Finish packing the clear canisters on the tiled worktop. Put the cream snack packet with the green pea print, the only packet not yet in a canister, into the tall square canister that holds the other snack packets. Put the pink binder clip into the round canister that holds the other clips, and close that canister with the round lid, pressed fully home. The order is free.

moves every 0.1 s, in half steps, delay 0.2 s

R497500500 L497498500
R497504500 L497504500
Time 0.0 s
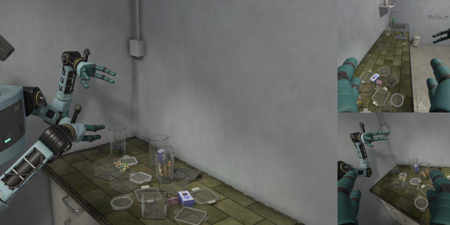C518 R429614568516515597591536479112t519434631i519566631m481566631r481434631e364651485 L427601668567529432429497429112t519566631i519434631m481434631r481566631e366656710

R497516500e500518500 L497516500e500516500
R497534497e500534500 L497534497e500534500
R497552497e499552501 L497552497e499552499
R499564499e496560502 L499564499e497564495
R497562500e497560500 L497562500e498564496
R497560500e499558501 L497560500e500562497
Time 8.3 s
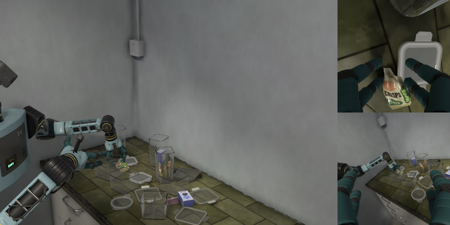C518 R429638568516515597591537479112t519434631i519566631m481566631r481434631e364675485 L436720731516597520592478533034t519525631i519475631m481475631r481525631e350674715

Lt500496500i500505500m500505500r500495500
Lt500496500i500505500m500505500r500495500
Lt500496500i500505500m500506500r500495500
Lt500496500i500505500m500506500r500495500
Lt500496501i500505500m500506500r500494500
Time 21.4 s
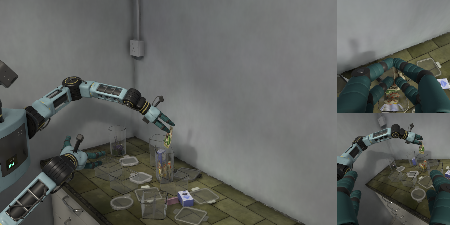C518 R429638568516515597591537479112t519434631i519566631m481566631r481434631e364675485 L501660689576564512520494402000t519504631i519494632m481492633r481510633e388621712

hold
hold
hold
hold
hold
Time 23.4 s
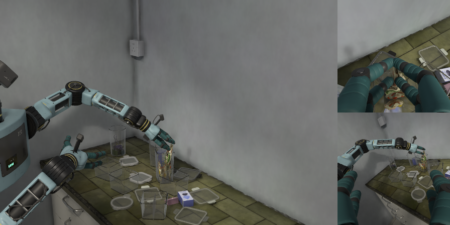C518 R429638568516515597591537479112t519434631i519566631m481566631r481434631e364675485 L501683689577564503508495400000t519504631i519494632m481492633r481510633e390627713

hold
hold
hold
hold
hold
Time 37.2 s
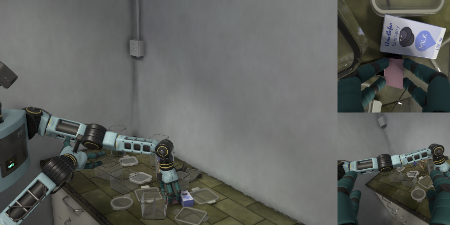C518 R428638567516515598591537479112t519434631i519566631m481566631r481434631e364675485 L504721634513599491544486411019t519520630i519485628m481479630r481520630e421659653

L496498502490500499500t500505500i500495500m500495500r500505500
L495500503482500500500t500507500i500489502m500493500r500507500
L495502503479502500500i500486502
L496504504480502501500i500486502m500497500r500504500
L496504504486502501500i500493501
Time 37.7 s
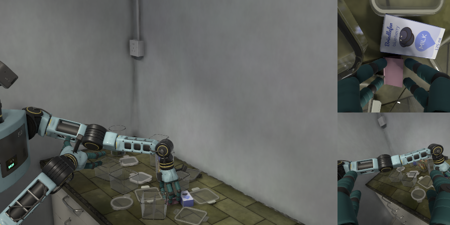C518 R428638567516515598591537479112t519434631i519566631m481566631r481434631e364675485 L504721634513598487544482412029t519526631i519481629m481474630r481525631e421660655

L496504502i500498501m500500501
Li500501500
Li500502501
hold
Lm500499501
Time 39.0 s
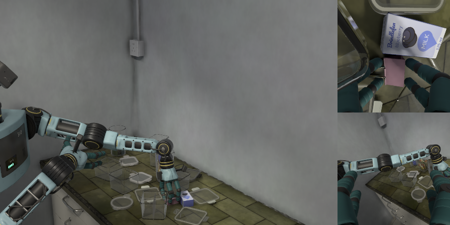C518 R428638568516515598591537479112t519434631i519566631m481566631r481434631e364675485 L503721634512597478543475414034t519525631i519475631m481475631r481526631e421659656

Lt500499500i500501500m500501500r500499500
Lt500490496i500517494m500516495r500483494
Lt500479491i500532485m500530486r500469485
Lt500473487i500540476m500539477r500460477
Li500539477m500538478r500461478
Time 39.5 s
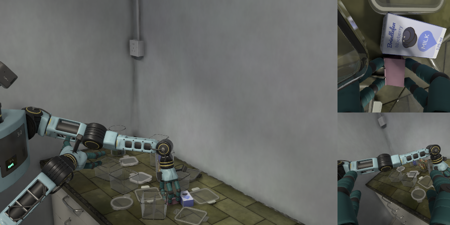C518 R428638567516515597591537479112t519434631i519566631m481566631r481434631e364675485 L503721634513597478543474414029t519523631i519478631m481478630r481523631e421659656

hold
Lm500537479
L497498500
L494484500504498498500
L493462499511498497500
L491432498515498495500
L491412498514498496500t500477489i500532481m500530482
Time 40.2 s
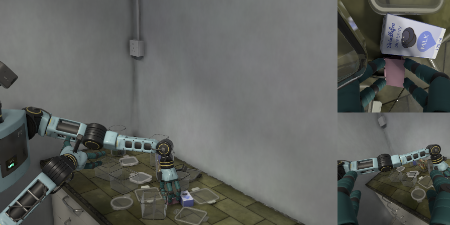C518 R428638567516515598591537479112t519434631i519566631m481566631r481434631e364675485 L504721634513597479544476414025t519521630i519480630m481481629r481521630e421659656

L494400497511498497500m500532481r500466480
L493404499508498497500e507478507
L493430499t500480491i500533480r500468481e507484498
L494458500
hold
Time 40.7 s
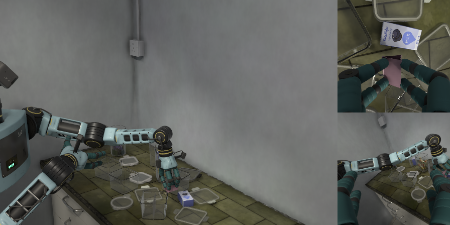C518 R429638568516515598591537479112t519434631i519566631m481566631r481434631e364675485 L503704633516598488544482412016t519517628i519484629m481484629r481517629e420660661

hold
hold
Lt500481492m500533480r500469483
R496498502
R496490502e501492501 L497490500e501486493
R497476500e501478501 L497478500e501472493
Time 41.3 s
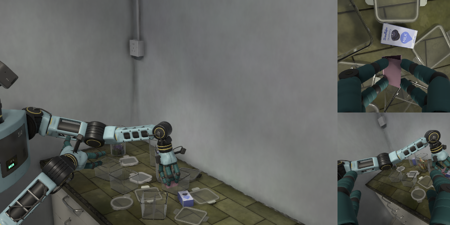C518 R429638568516515598591537479112t519434631i519566631m481566631r481434631e364675485 L503701634516598488545482412016t518517628i519484629m481484629r481517629e421659661

R497460500e501460501 L496460502e503454494
R497442500e504446501 L496442502i500533479m500534479e501442496
R496428502e509436502 L496428502e503432497
R497426503e509434502 L496426502e504430496
R499430501e507436501 L496430502e503430494
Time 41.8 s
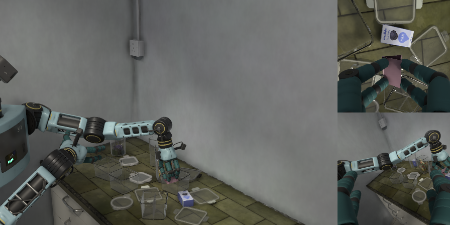C518 R428631567516515598591537479112t519434631i519566631m481566631r481434631e364670485 L503695633516598488545482412016t518517628i519484629m481484629r481517629e421654661

R499436501e504438501 L497434500e503432494
R497440500e501440501 L497438500e503436494
R497440500e501442501 L497438500e503436494
R497442500e501442501 L496440502e501438496
R497448500e499446501 L496448502e501440496
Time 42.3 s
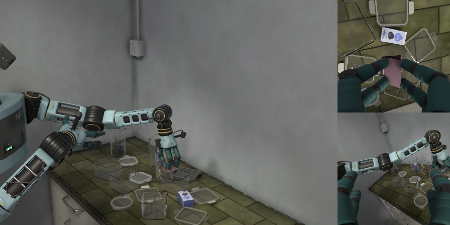C518 R429618568516515598591537479112t519434631i519566631m481566631r481434631e365657485 L503681633516598488545482412016t518517628i519484629m481483629r481517629e421641661

R497464500e496456502 L496464502e500452494
Lt500482493i500534478m500534478r500469484
hold
hold
hold
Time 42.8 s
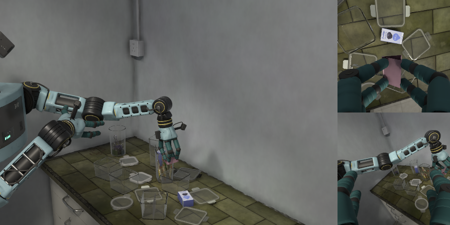C518 R428611567516515598591536479112t519434631i519566631m481566631r481434631e364648485 L503674634516598488545482412016t518517628i519484629m481484629r481517629e421632661

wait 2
L483496519501500501500
R497498503 L471494538504502504500
R497498503 L458494559506502505500
L450494574507502507500
L440496591508502509500m500534478r500469484
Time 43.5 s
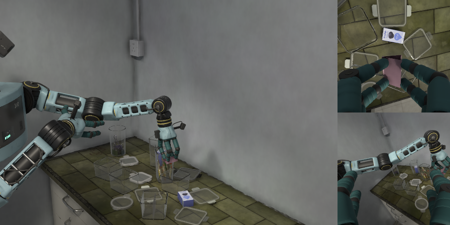C518 R429611567516515598591537479112t519434631i519566631m481566631r481434631e364647485 L501674635515598489545483412016t518517628i519485629m481484629r481517629e420633664

L432496606509502511500
L424494617509502511500
L418494625512502511500
L414492629512502514500e446498602
L411492632512502514500e439482607
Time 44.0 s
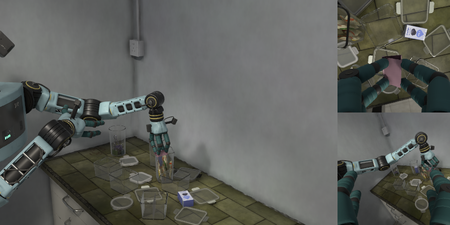C518 R429610568516515598591537479112t519434631i519566631m481566631r481434631e364647485 L491673653511599494544490411016t518517628i519485629m481485629r481517629e414639679

L410494634512502514500e435472606
L410494634512502514500i500534477m500534477e430460602
L411496635512502514500e427460590
L414496638514502515500e426456579
L418496639512502514500
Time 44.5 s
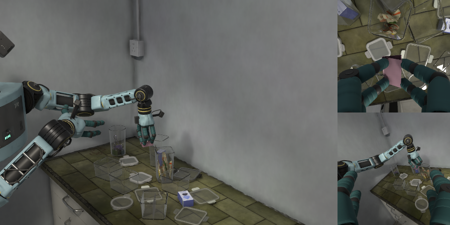C518 R429610568516515598591537479112t519434631i519566631m481566631r481434631e364648485 L474672678504600502543501410016t518517628i519485629m481485629r481517629e401637700

L420496640512502514500
L423498640512502514500
L426498643512502514500
L429500643513502512500
L429500643513502512500
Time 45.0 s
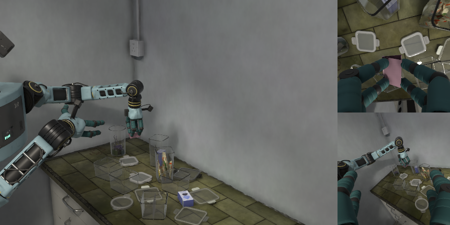C518 R429610568516515598591537479112t519434631i519566631m481566631r481434631e364648485 L459672705495599510541511410016t518517628i519485629m481485629r481517629e386628714

L430500641513502512500
L431500640513502512500
L435500635513502512500
L439500628515502511500
L445500615513502509500
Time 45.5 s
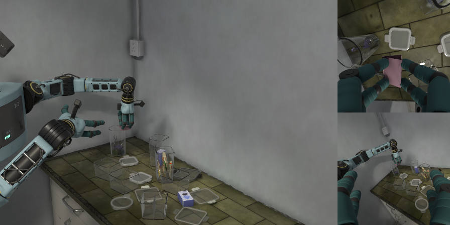C518 R429610568516515597591537479112t519434631i519566631m481566631r481434631e364648485 L445673733487598518539522410016t518517629i519485629m481485629r481517629e376619720

L450500600512502508500t500482493i500534476m500534476r500469485
L458498586509500508500
L463500571507500507500
L474500550
hold
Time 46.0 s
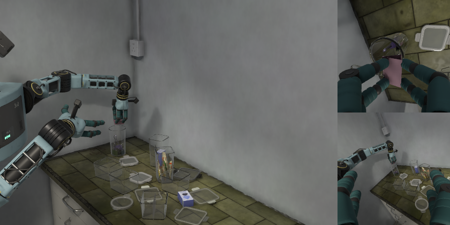C518 R429610568516515597591537479112t519434631i519566631m481566631r481434631e365648485 L435673756482595525536531412016t518518629i519485628m481485628r481518630e372615722

L492498509
hold
hold
hold
hold
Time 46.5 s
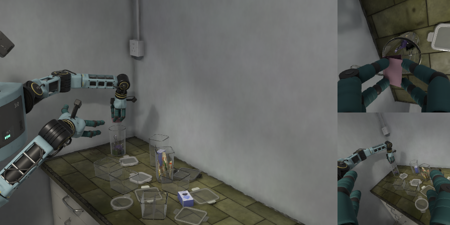C518 R429610568516515597591537479112t519434631i519566631m481566631r481434631e364648485 L432674763480594527535533412016t518518629i519485628m481485628r481518630e372615722

hold
L498496496
hold
hold
L497498497
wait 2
L498512496
L498524496
L498536493
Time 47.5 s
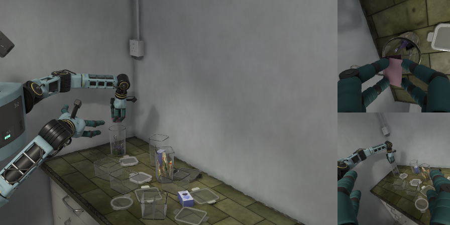C518 R429610568516515597591537479112t519434631i519566631m481566631r481434631e364648485 L432674762480594527535533413016t518518629i519485628m481485628r481518630e372615722

L498538496
L498534496
L498526496
L498516496
hold
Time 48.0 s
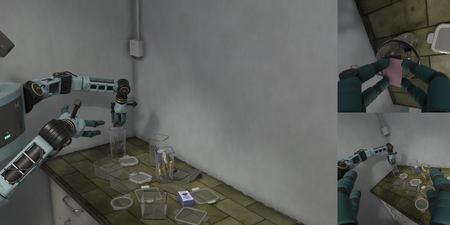C518 R429610568516515597591537479112t519434631i519566631m481566631r481434631e365648485 L432680762480594527535533413016t518518629i519485628m481485628r481518630e373616721

hold
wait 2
Lt500490497i500519490m500519490r500483494
Lt500499500i500499500m500499500r500499500
Lt500502500i500498500m500498500r500502500
Lt500504500i500496500m500496500r500504500
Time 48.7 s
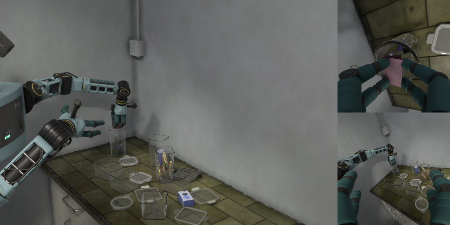C518 R429610568516515597591537479112t519434631i519566631m481566631r481434631e365648485 L433682762480594527535533413017t518518629i519485628m481485628r481518630e373617721

Lt500509501i500489502m500489502r500510501
Lt500508501i500489502m500489502r500509500
Lt500506501i500491502m500491502r500507500
Li500494501m500494501r500504500
Lt500502501i500496501m500496501
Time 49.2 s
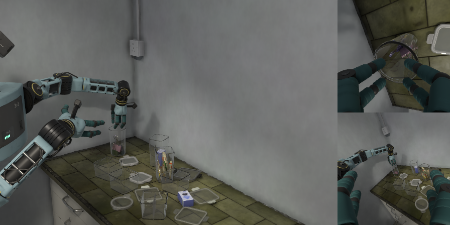C518 R429610568516515597591537479112t519434631i519566631m481566631r481434631e365648485 L433682762480594527535533413031t518525630i519478629m481478629r481525631e373617721

hold
hold
L496494499
L497490497
L497486497
L497486497
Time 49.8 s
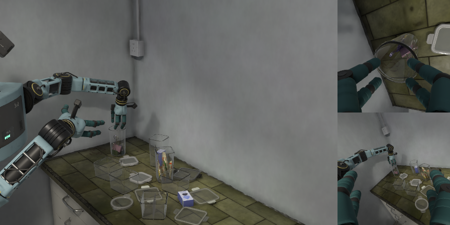C518 R429610568516515597591537479112t519434631i519566631m481566631r481434631e365648485 L433682762480594527535533413041t518529631i519471631m481471631r481529631e373617721

hold
hold
hold
hold
L502488486503496494500t500504500i500496500m500496500r500504500
L507478468506490487500t500506500i500494500m500494500r500506500
